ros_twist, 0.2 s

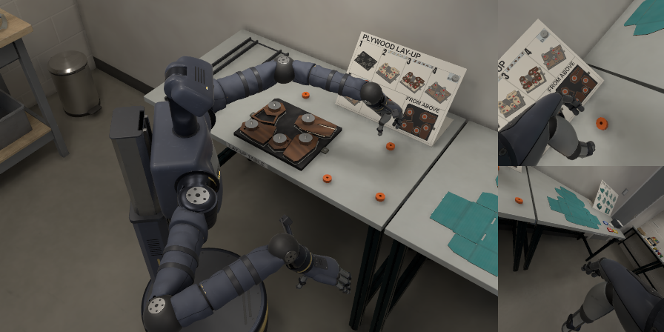R 382 -419 155, 0 0 -100, 100 0 0, 96, tips 15 -12 123, 21 106 124, 4 106 125, -13 107 122, -28 104 102. L 742 216 94, -1 0 -100, -88 -47 1, 60, tips 15 -9 124, 23 -84 125, 6 -85 125, -10 -41 66, -21 -39 60. Base. Camera 182 -1124 1351, 3 69 -72, 100 -8 -4

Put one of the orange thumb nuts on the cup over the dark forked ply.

right_twist: {linear: {x: 0.000, y: 0.000, z: 0.000}, angular: {x: 0.00, y: 0.00, z: 0.00}}
right_gripper: {position: 0.096}
right_thumb: {thumb_x: 0.000, thumb_y: 0.000, thumb_z: 0.000}
right_index: {index_x: 0.000, index_y: 0.000, index_z: 0.000}
right_middle: {middle_x: 0.000, middle_y: 0.000, middle_z: 0.000}
right_ring: {ring_x: 0.000, ring_y: 0.000, ring_z: 0.000}
right_little: {little_x: 0.000, little_y: 0.000, little_z: 0.000}
left_twist: {linear: {x: 0.075, y: -0.045, z: -0.111}, angular: {x: -0.01, y: 0.01, z: -0.13}}
left_gripper: {position: 0.060}
left_thumb: {thumb_x: 0.000, thumb_y: 0.000, thumb_z: 0.000}
left_index: {index_x: 0.000, index_y: 0.000, index_z: 0.000}
left_middle: {middle_x: 0.000, middle_y: 0.000, middle_z: 0.000}
left_ring: {ring_x: 0.000, ring_y: 0.000, ring_z: 0.000}
left_little: {little_x: 0.000, little_y: 0.000, little_z: 0.000}
cmd_vel: {linear: {x: 0.000, y: 0.000}, angular: {z: 0.00}}
